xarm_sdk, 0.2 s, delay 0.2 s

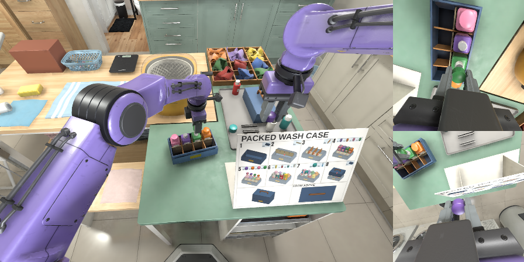R 452 -199 352, 0 0 -100, 0 -100 0, 27. L 595 -2 126, 0 0 -100, 97 24 0, 27. Base. Head 0 52. Camera 125 0 702, 62 0 -79, 0 -100 0
right.set_servo_cartesian([451.6, -199.4, 352.4, 180.0, 0.0, 0.2])
right.set_gripper_position(240)
left.set_servo_cartesian([595.0, -1.6, 126.4, 179.8, -0.1, 104.0])
left.set_gripper_position(244)
base.move(0.0, 0.0, 0.0)
head.move(0.0, 52.0)

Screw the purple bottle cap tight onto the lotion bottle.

right.set_servo_cartesian([451.6, -199.3, 352.4, 180.0, 0.0, 0.2])
right.set_gripper_position(0)
left.set_servo_cartesian([596.3, -0.6, 121.1, 179.8, -0.1, 103.9])
left.set_gripper_position(0)
base.move(0.1, 0.0, 0.0)
head.move(0.1, 52.0)
